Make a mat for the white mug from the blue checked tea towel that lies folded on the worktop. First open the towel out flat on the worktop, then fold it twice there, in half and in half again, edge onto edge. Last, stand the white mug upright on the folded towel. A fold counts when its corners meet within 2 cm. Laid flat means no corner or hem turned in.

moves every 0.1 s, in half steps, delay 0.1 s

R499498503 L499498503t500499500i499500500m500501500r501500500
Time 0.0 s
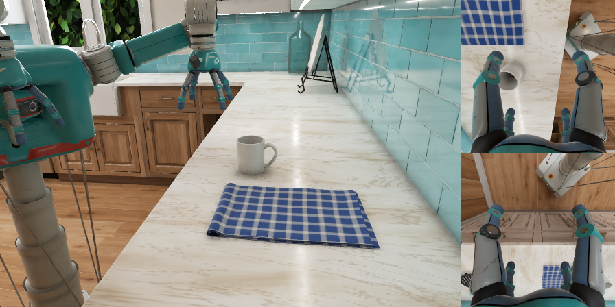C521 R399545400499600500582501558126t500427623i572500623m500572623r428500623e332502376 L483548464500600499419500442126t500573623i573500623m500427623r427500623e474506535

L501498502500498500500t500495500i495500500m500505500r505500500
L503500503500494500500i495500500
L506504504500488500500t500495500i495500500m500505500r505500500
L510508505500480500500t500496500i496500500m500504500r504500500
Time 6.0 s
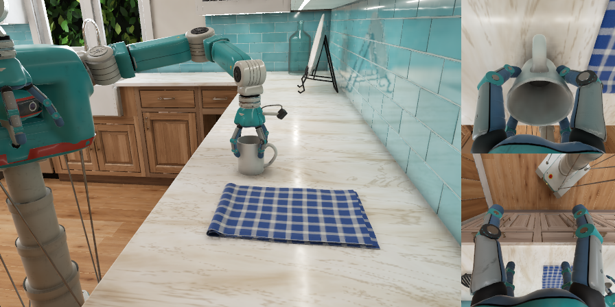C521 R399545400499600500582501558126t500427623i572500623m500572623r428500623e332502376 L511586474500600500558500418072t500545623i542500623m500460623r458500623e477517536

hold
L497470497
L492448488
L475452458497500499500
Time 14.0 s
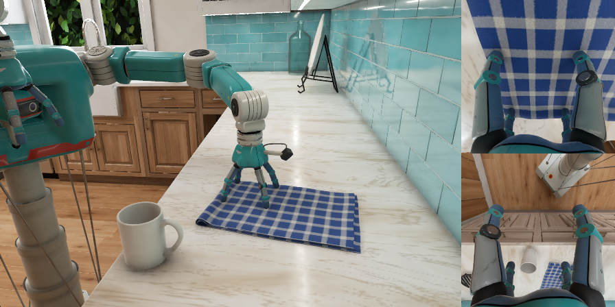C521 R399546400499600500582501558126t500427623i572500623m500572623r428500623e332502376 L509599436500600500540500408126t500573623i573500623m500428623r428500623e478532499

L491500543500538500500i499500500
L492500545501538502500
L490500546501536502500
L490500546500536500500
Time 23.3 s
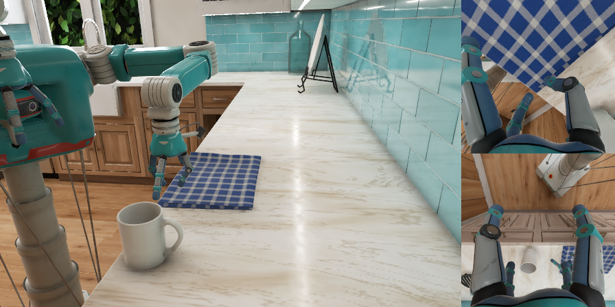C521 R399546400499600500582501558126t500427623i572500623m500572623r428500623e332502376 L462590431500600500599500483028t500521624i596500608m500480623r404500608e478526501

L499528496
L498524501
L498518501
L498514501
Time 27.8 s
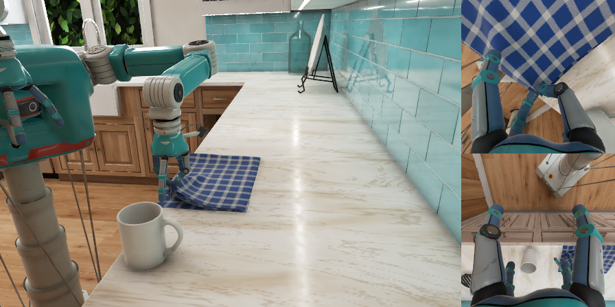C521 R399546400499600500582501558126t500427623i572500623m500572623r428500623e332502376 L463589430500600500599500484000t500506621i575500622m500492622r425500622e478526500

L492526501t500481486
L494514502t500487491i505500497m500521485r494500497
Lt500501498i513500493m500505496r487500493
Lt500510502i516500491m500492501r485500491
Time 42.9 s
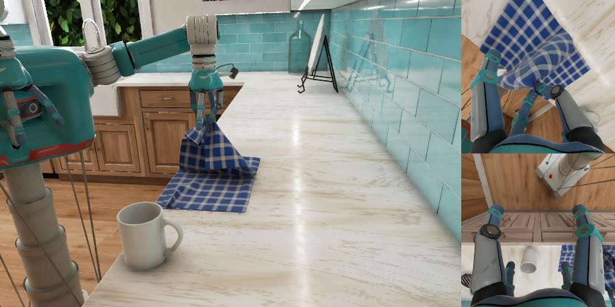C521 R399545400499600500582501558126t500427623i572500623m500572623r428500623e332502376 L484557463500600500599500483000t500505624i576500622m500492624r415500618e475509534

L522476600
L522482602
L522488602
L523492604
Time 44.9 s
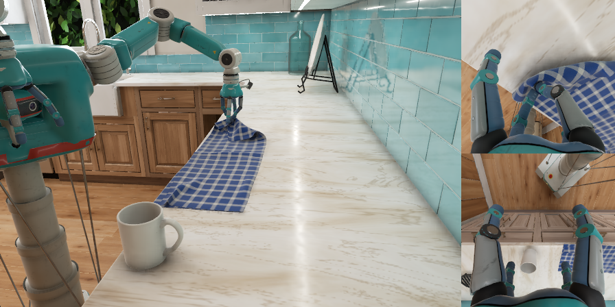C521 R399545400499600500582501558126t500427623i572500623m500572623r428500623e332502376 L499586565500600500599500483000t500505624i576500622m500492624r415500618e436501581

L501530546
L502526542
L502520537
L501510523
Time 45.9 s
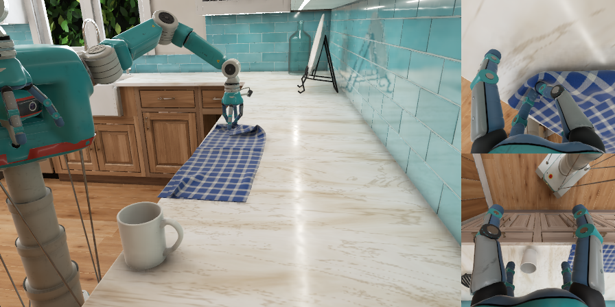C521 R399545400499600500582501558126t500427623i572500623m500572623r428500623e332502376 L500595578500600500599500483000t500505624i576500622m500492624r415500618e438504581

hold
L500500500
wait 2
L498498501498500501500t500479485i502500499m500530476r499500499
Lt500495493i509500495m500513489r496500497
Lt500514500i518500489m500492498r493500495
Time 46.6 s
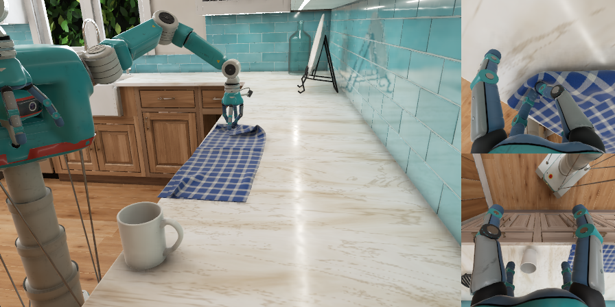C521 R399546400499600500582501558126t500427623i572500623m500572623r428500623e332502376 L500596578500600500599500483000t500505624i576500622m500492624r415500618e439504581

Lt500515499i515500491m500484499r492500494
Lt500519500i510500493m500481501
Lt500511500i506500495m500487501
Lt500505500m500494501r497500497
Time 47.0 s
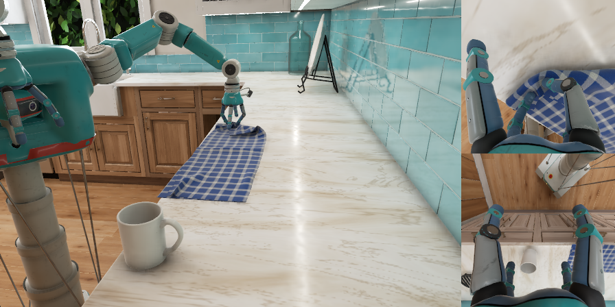C521 R399546400499600500582501558126t500427623i572500623m500572623r428500623e332502376 L500596578500600499599500483026t500520623i592500612m500481622r410500614e439504581

hold
L498502505m500501500r494500495
L497506516t500496499i499500501m500506498r495500495
L498506526500498500500t500493498i495500504m500510497r498500499
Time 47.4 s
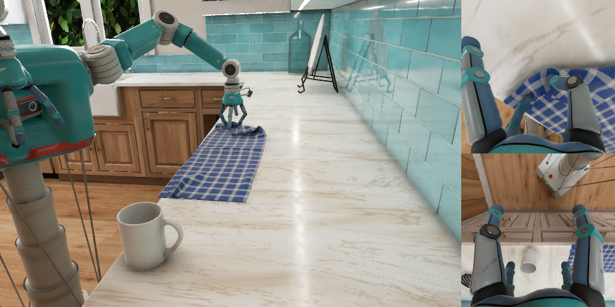C521 R399545400499600500582501558126t500427623i572500623m500572623r428500623e332502376 L500596578500600499599500483037t500525623i595500609m500475623r410500614e439504581

L501504534m500508497r503500503e507500496
L501500540t500497499i495500504m500504499r505500504
L502498542t500500501i495500504m500500501
L503498539t500506502i505500496m500492503r497500497
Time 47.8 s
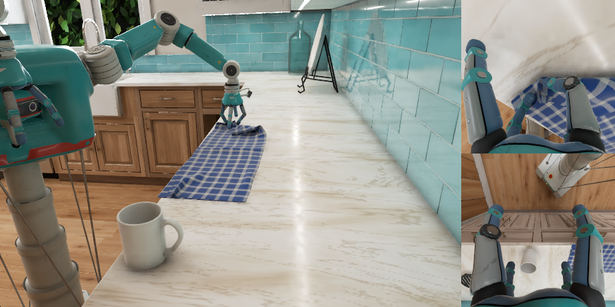C521 R399546400499600500582501558126t500427623i572500623m500572623r428500623e332502376 L500597585500600500599500484022t500519621i591500613m500483620r409500613e439504581

L505496539
L507480532t500504501
L512456521
L513444514
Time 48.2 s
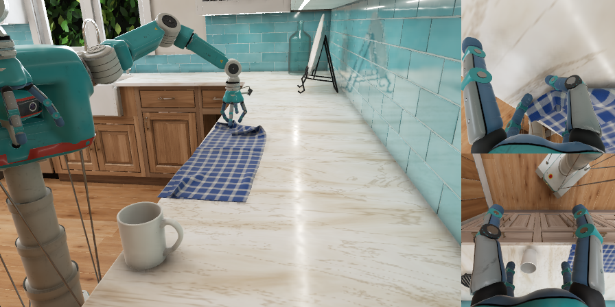C521 R399545400499600500582501558126t500427623i572500623m500572623r428500623e332502376 L501596593500600499599500484034t500524623i595500610m500477623r411500614e440506581

L513448508
L508464504
L503484501
hold
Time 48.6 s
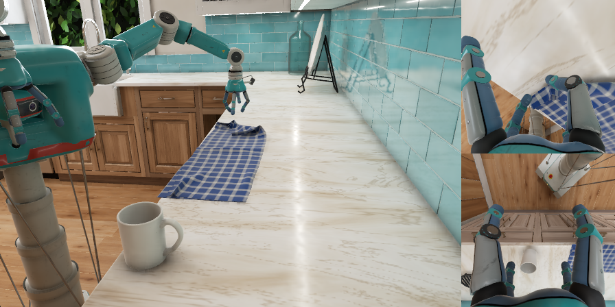C521 R399545400499600500582501558126t500427623i572500623m500572623r428500623e332502376 L504586595500600499599500484036t500525623i596500609m500476623r410500614e439504581

L501498502
hold
hold
L501498483t500495500m500505500r494500495
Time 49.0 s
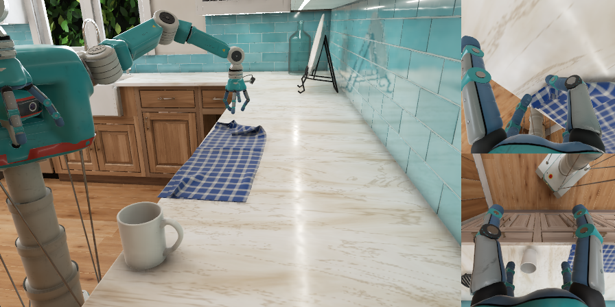C521 R399545400499600500582501558126t500427623i572500623m500572623r428500623e332502376 L504585596500600500599500484036t500525623i596500609m500476623r410500614e439504581

L500500462
L500502439t500499500m500501500e497492499
L503502421t500494498i499500501m500509497e501494497
L504502412t500499500i500500499m500501500r498500498e508494493
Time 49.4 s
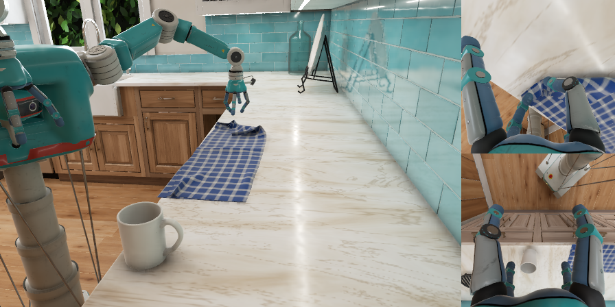C521 R399545400499600500582501558126t500427623i572500623m500572623r428500623e332502376 L504586588500600500599500484028t500521623i596500609m500479623r406500610e439502580

L503502410t500495498i499500501m500507497r500500499
L502502413t500493497i495500504m500511495r502500502
L503502421t500501501i501500499m500498501r497500497
L501502441r497500497
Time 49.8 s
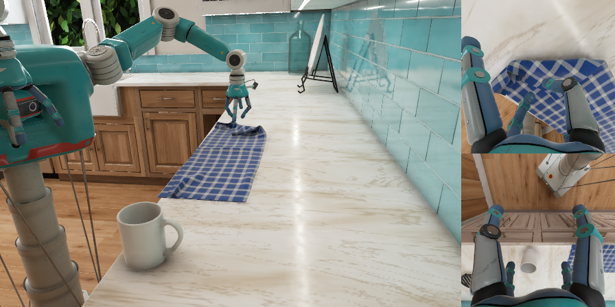C521 R399546400499600500582501558126t500427623i572500623m500572623r428500623e332502376 L505587568500600500599500484016t500516621i595500610m500486620r407500611e441501578

L500500464
L501498483r497500497
Lr498500498
hold
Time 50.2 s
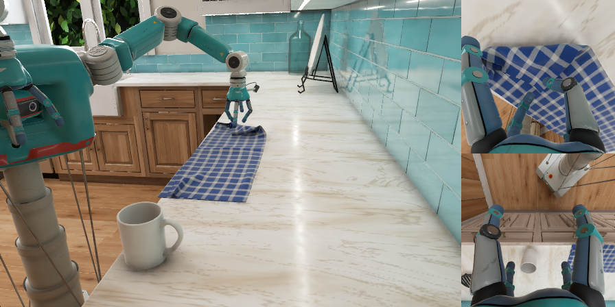C521 R399546400499600500582501558126t500427623i572500623m500572623r428500623e332502376 L505587559500600500599500484024t500519623i596500609m500482623r407500611e444500576

hold
Lr498500498
Lr498500498
Lr498500498
Lr498500498
Lr498500498
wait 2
L500512494500494500500t500501500m500499500
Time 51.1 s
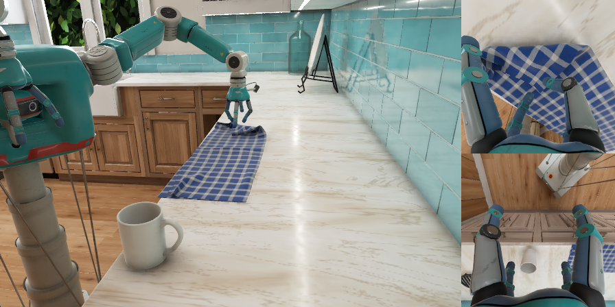C521 R399546400499600500582501558126t500427623i572500623m500572623r428500623e332502376 L505587558500600499599500484025t500519623i596500608m500481623r410500614e444500576

L501526485500488500500r496500497
L502532480500488500500
L502530482500490500500
L501522489500494500500r497500497
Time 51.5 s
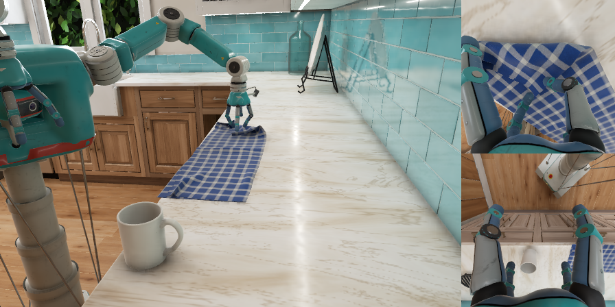C521 R399546400499600500582501558126t500427623i572500623m500572623r428500623e332502376 L506592556500600499600500490026t500520623i596500608m500480623r408500612e447501574

L499516496r497500497
L498516501500498500500r497500497
L499514503
L501506502
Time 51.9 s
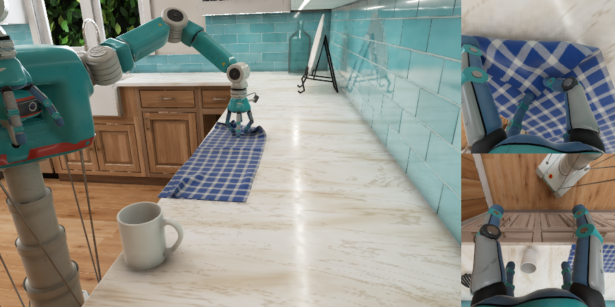C521 R399545400499600500582501558126t500427623i572500623m500572623r428500623e332502376 L506597554500600500600500494026t500520623i596500608m500480623r407500612e449502573

hold
L498498501
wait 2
Lt500495500m500504500
hold
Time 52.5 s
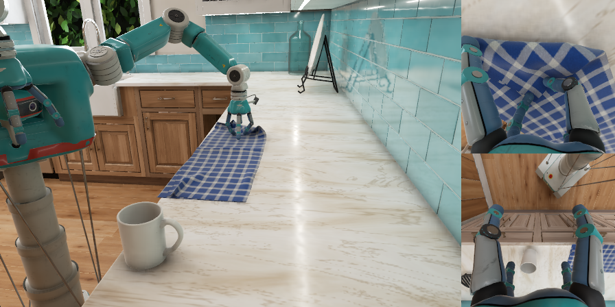C521 R399546400499600500582501558126t500427623i572500623m500572623r428500623e332502376 L506598554500600500600500494026t500520623i596500608m500480623r407500611e450502572

Lt500495500m500505500
Lt500495500m500505500
Lt500495500m500505500
Lt500495500m500505500
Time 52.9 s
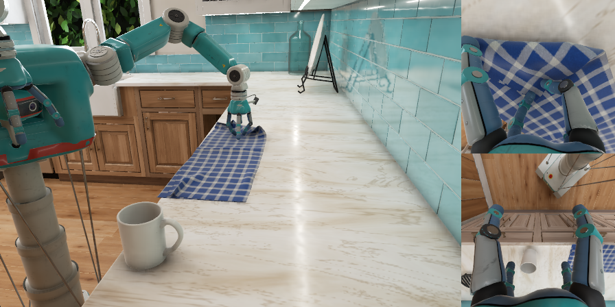C521 R399546400499600500582501558126t500427623i572500623m500572623r428500623e332502376 L506598554500600500600500494016t500514623i596500608m500485623r407500611e450502572

Lt500495500m500505500
Lt500495500m500505500
Lt500494500m500505500
Lt500494500m500506500
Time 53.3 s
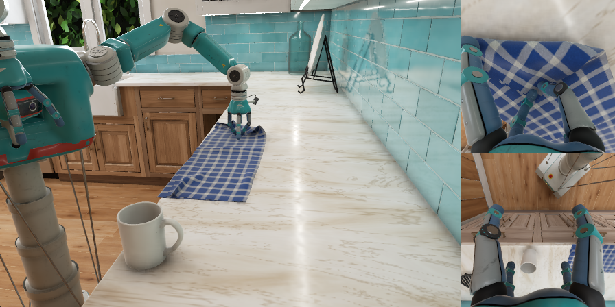C521 R399546400499600500582501558126t500427623i572500623m500572623r428500623e332502376 L506598554500600500600500494004t500508624i596500608m500490623r407500611e450502572

Lt500494500m500506500
Lt500494499m500507501
Lm500509500
Lt500492495i499500501m500513493r498500498
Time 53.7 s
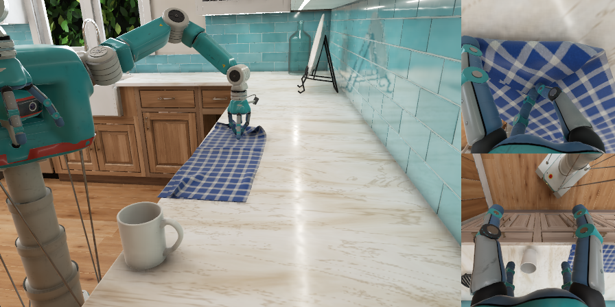C521 R399545400499600500582501558126t500427623i572500623m500572623r428500623e332502376 L506598554500600500600500494000t500503625i596500608m500493626r407500611e450502572

Lt500482488i497500502m500526482r500500499
Lt500474481i495500504m500537470r502500502
Lt500473479i495500504m500538468r504500503
Lt500474480i495500504r504500503
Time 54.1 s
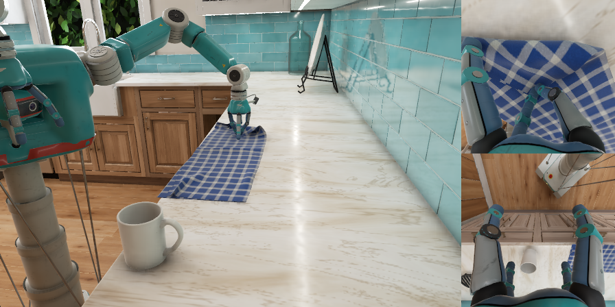C521 R399546400499600500582501558126t500427623i572500623m500572623r428500623e332502376 L506598554500600500600500494000t500502624i593500610m500495626r409500613e450502572

Li495500504r504500503
Li494500504r505500503
Lt500477482i494500504
Li494500504
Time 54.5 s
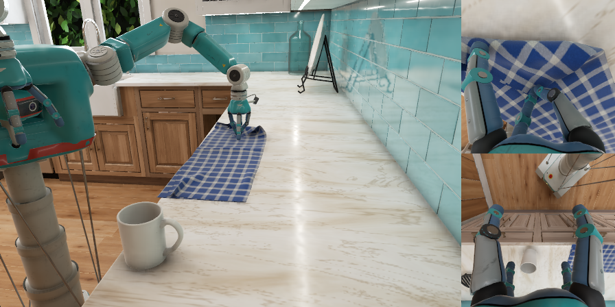C521 R399546400499600500582501558126t500427623i572500623m500572623r428500623e332502376 L506598554500600500600500494000t500500623i588500615m500494627r413500616e450502572

Li494500503r504500502
Li494500503r505500503
Li494500503r505500503
Lr504500502
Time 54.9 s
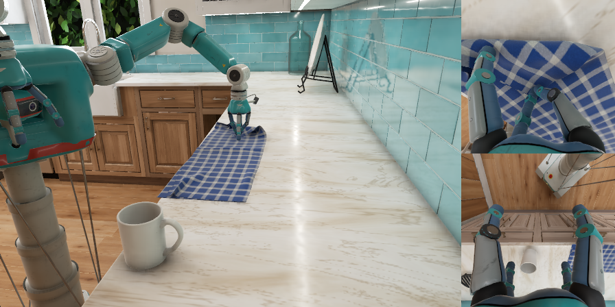C521 R399546400499600500582501558126t500427623i572500623m500572623r428500623e332502376 L506598554500600500600500494000t500500623i581500619m500494627r419500619e450502572

Li497500502r502500501
Li497500502
Lr501500500
hold
Lr501500500
Lr502500501
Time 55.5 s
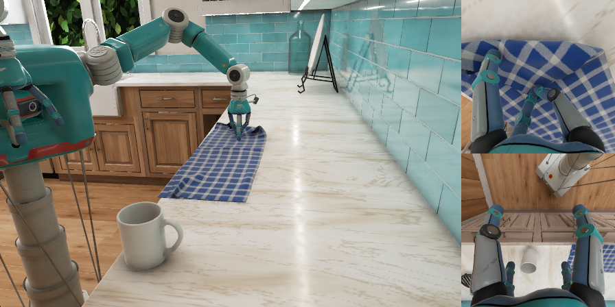C521 R399546400499600500582501558126t500427623i572500623m500572623r428500623e332502376 L506598554500600500600500494000t500500623i576500622m500494627r424500622e450502572

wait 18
L500498500
L501484502
L501468504e487500511
L508458512e485498512
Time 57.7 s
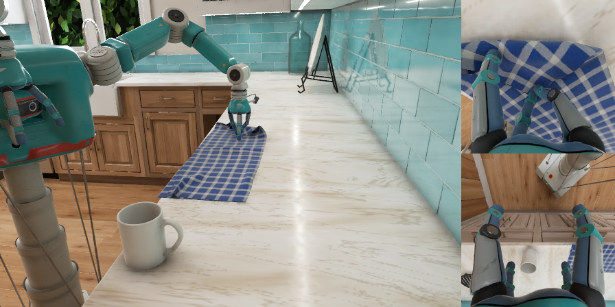C521 R399546400499600500582501558126t500427623i572500623m500572623r428500623e332502376 L506597554500600500600500494000t500500623i575500622m500494627r425500622e449502573

L516454516e490498508
L519458519
L517466518
L510480509t500504500i507500496m500503497r492500496
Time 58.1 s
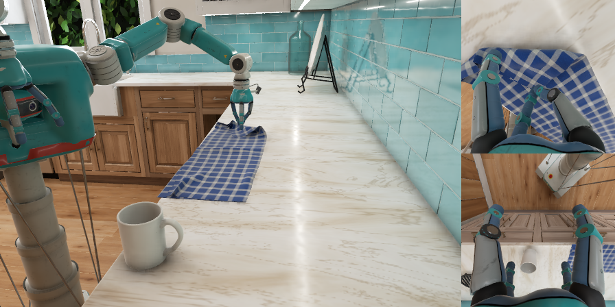C521 R399545400499600500582501558126t500427623i572500623m500572623r428500623e332502376 L509588557500600500600500494000t500500623i575500622m500494627r425500622e447502575

L501492504i513500492m500502497r486500492
Lt500504500i515500491m500502497r485500491
Lt500499498i513500492m500505496r488500492
Lt500497498i506500496m500507496r494500496
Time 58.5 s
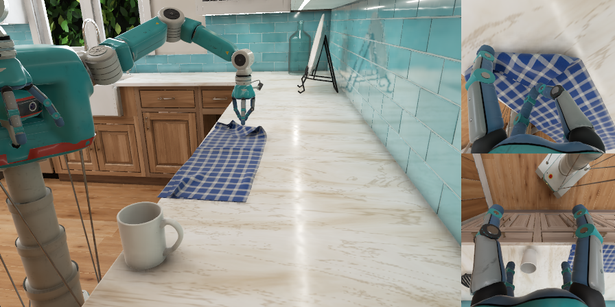C521 R399546400499600500582501558126t500427623i572500623m500572623r428500623e332502376 L510585559500600500600500494000t500505623i586500616m500494625r414500616e447502575

Lt500496498i500500499m500507496r499500499
Li499500501r502500501
L500498500500504500500t500500499m500503497r501500501
L498498501500506500500t500509500i503500498m500494499r497500498
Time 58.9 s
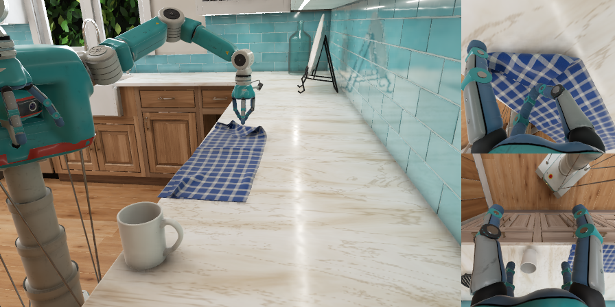C521 R399546400499600500582501558126t500427623i572500623m500572623r428500623e332502376 L510585559500600500600500493000t500504623i591500613m500494624r410500613e447502575

L498498501500514500500t500514500i504500496m500485499r495500496
L496500501500522500500t500517500m500484500r496500496
L494500500500528500500t500511500
L492500501500532500500i502500498r497500497
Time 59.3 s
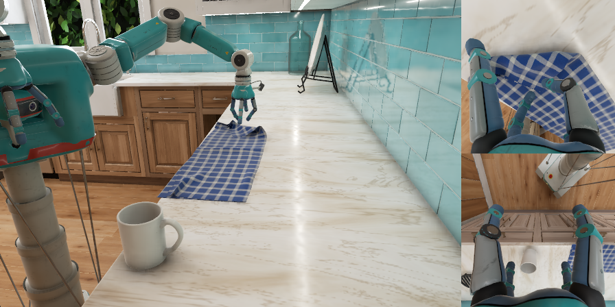C521 R399546400499600500582501558126t500427623i572500623m500572623r428500623e332502376 L510586558500600500598500481024t500519623i593500612m500482623r406500611e446502575

L492500501500534500500i502500498m500498500r498500498
L492500503500534500500i504500496r498500498
L492500503500534500500t500499501
L492500501500534500500m500501500r498500498e492508509
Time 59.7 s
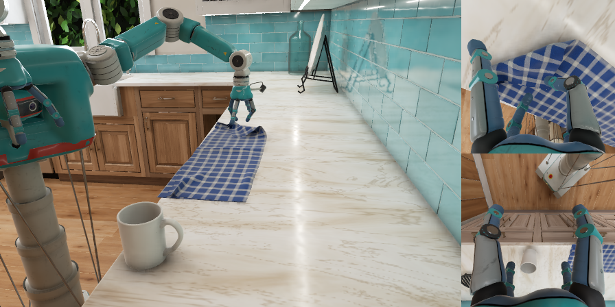C521 R399546400499600500582501558126t500427623i572500623m500572623r428500623e332502376 L508586559500600500590500456030t500522623i592500612m500478623r408500612e445501575

L494500500500534500500r496500496e494508508
L494500500498534501500
L492502501498534501500
L492500501500534500500
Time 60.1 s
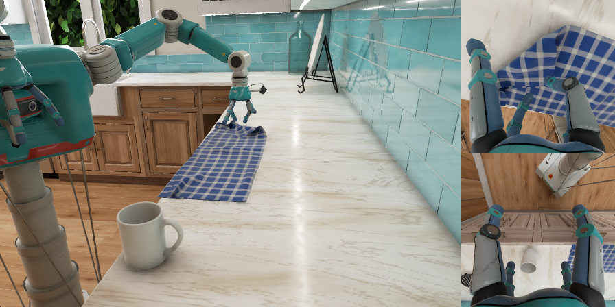C521 R399545400499600500582501558126t500427623i572500623m500572623r428500623e332502376 L507587558499600500575500434028t500521623i592500612m500479623r408500612e444502577

L492500503500534500500
L492500503500534500500
L494500500500534500500
L494500500500534500500
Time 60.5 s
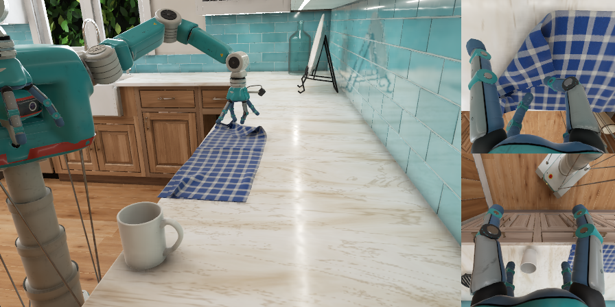C521 R399546400499600500582501558126t500427623i572500623m500572623r428500623e332502376 L505587559499600500555500417028t500521623i592500612m500479623r408500612e443502577

L494500500500534500500
L492500501497534499500
L492502501498534501500e492508507
L492500501500534500500
